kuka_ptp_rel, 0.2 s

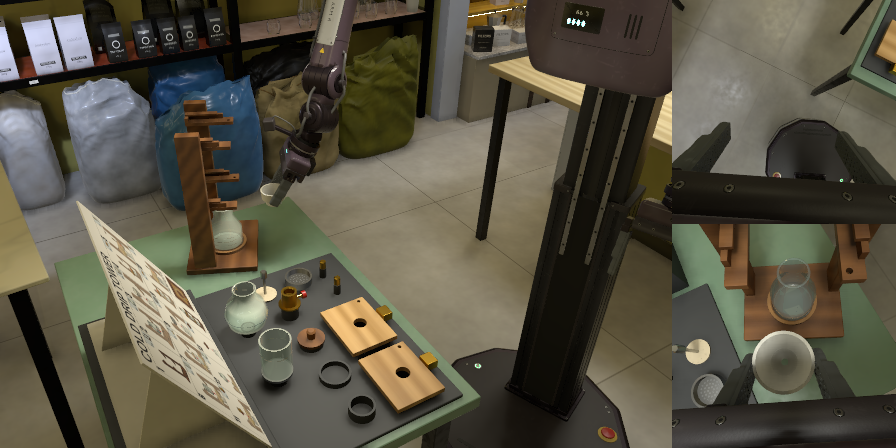R joints -38 92 -27 97 -3 -26 131, 311 -577 150, 37 -34 -87, -68 -74 0, 57. L joints -55 23 -14 144 18 -67 9, 254 198 255, 34 -1 -94, 0 -100 1, 110. Torso joints 897. Base. Camera 1144 289 866, -64 -53 -56, -63 77 0

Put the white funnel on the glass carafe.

R: PTP_REL {A1 0.57, A2 -0.60, A3 0.17, A4 -2.62, A5 -0.98, A6 2.09, A7 1.04}
R: GRIP(51.0)
L: PTP_REL {A1 0.01, A2 0.07, A3 -0.05, A4 0.01, A5 0.06, A6 0.00, A7 0.02}
